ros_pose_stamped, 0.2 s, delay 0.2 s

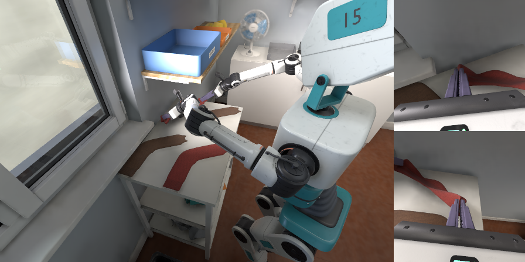R 730 -184 862, 71 28 -65, 37 -93 0, 6. L 770 104 862, 76 13 -64, 17 -99 0, 3. Base. Camera 6 631 1545, 52 -54 -66, -73 -68 -2
right_pose: {position: {x: 0.7295, y: -0.1842, z: 0.8616}, orientation: {x: -0.891, y: -0.174, z: -0.411, w: 0.078}}
right_gripper: {position: 0.0056}
left_pose: {position: {x: 0.7701, y: 0.1045, z: 0.8620}, orientation: {x: -0.903, y: -0.078, z: -0.422, w: 0.037}}
left_gripper: {position: 0.0031}
base: {forward: 0.0000, left: 0.0000, turn_left: 0.000}

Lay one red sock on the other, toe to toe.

right_pose: {position: {x: 0.6836, y: -0.1525, z: 0.8927}, orientation: {x: -0.892, y: -0.174, z: -0.410, w: 0.079}}
right_gripper: {position: 0.0071}
left_pose: {position: {x: 0.7237, y: 0.1300, z: 0.8942}, orientation: {x: -0.904, y: -0.078, z: -0.419, w: 0.038}}
left_gripper: {position: 0.0015}
